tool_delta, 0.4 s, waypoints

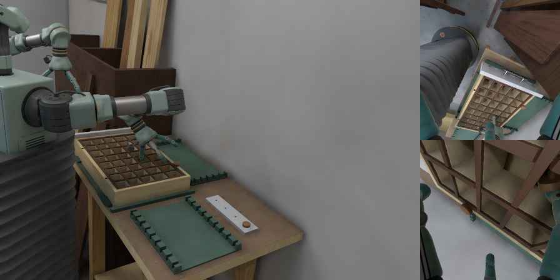R -130 639 1363, 65 75 -12, -21 33 92, 142, tips 0 -95 138, 78 47 141, -82 48 139. L -616 451 1578, 1 100 0, 0 0 100, 142, tips 0 109 127, 95 -55 129, -95 -55 129. Base. Camera 715, 4 37 93, 99 -11 0

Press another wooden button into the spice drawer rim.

R499501502499502501500t500500500i499499501m501500500 L500500500t500500500i501499499m499499499 B500500500
